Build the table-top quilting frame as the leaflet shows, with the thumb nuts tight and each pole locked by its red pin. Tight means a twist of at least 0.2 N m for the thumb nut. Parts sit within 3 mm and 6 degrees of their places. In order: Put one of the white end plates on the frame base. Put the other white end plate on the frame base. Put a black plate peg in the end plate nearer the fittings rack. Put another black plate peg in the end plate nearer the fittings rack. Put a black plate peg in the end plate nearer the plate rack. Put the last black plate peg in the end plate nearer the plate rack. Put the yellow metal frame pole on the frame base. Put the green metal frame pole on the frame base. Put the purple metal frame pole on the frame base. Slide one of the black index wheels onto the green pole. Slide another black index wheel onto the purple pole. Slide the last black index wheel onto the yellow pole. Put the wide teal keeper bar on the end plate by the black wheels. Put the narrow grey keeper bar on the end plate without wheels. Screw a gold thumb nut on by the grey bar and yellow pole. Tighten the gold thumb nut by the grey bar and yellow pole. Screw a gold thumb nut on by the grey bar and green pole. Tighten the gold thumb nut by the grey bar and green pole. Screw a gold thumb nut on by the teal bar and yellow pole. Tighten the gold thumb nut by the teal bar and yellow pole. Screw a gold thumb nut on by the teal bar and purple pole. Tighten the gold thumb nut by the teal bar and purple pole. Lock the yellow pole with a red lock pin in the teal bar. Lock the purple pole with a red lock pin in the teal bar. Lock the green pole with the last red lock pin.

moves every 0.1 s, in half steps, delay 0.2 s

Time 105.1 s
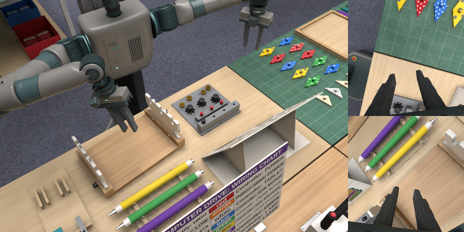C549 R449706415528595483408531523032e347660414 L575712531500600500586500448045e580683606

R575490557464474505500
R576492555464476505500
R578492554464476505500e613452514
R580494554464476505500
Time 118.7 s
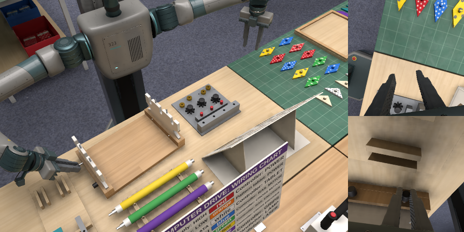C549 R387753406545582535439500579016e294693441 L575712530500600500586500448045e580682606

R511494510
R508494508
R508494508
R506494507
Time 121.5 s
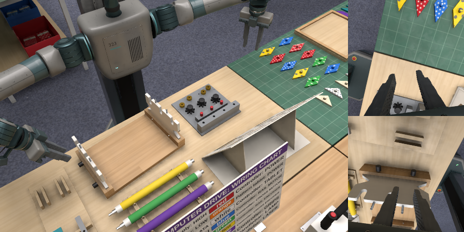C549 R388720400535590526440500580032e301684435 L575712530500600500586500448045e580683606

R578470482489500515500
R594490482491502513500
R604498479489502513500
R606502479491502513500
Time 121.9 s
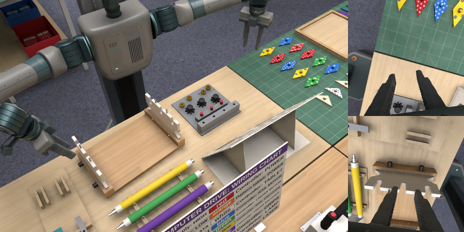C549 R398711396527594520440500580037e311677427 L575712530500600500586500448045e580683606

R607502481491502513503
R605502483491502513500
R605502481488502511504
R605500481488502511500
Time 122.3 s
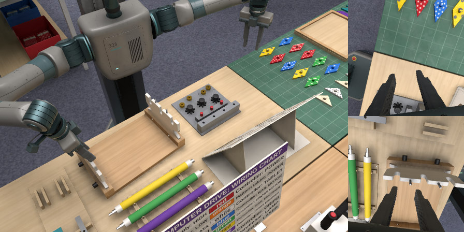C549 R415711392519597515442499581040e327671419 L575712530500600500586500448045e580683606

R606498479488502511500
R606498479490502511500
R606502479491502513503e625470480
R600512480490502511500
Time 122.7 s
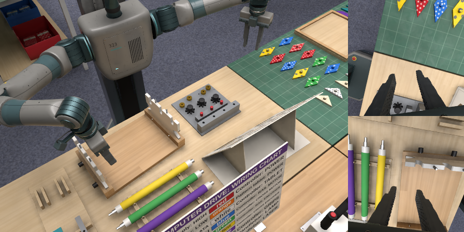C549 R433711389512599509442499582043e345667413 L575712531500600500586500448045e580683606

R592522482490500511500
R577546486492500508500
R563568488493500506500
R551586489495502503500
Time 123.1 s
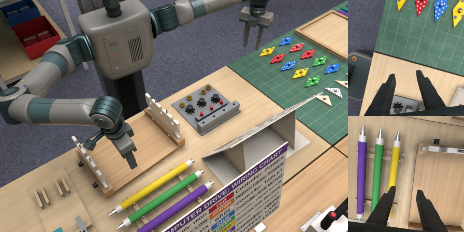C549 R450714386505600505443499582046e365663410 L575712531500600500586500448045e580683606

R543594491495502503500
R539592492
R535586493497500503500
R528574495497500503500
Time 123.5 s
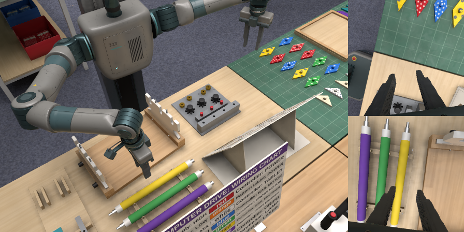C549 R459728384502600502444499583046e376667408 L575712531500600500586500448045e580683606

R522562496
R516546498
R510532499
R504518499498500501500
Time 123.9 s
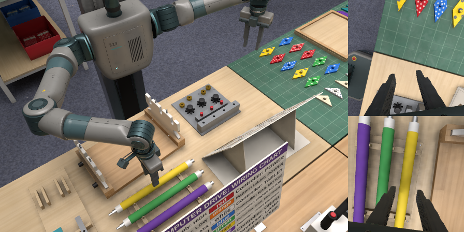C549 R464740383500600501444499583046e382674407 L575712531500600500586500448045e580683606

R500508500
hold
hold
hold
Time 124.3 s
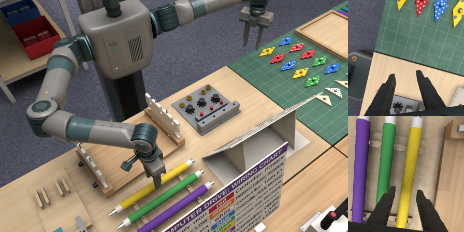C549 R466744382500600500444500583046e384676407 L575712531500600500586500448045e580683606

R496510501
R496522501500500500503
R495536503
R497544503499500498494
R497548505
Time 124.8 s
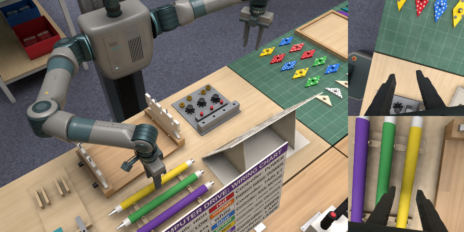C549 R466745383500600500443500583049e384677407 L575712531500600500586500448045e580683606

R497546505
R497538503
R497528503
R496516501
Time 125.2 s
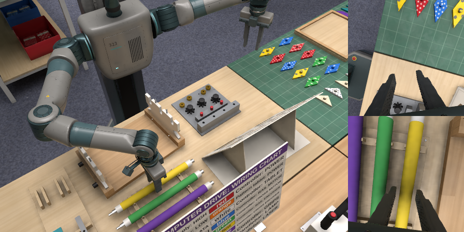C549 R466753383500600500444500583043e383681406 L575712531500600500586500448045e580683606

R498506501500500500500
hold
hold
hold
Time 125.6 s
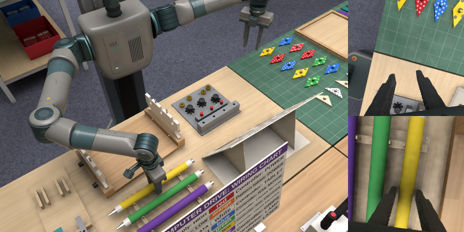C549 R465757383500600500444500583043e383683406 L575712531500600500586500448045e580683606

R498498501500500500460
R498498501500500500460
R498498501500500500472
hold
